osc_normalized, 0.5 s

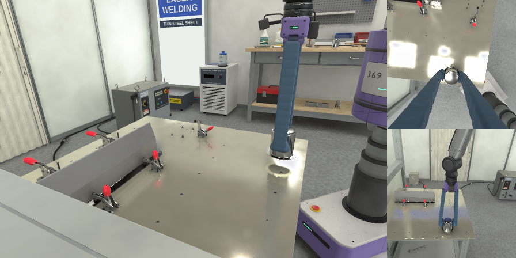R 643 121 77, 0 0 -100, -70 -71 0, 62. Camera 1064 627 354, -28 -89 -37, -95 31 -3

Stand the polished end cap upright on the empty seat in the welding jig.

[0.199, -0.293, 0.338, 0.000, 0.000, 0.000, 0.60]
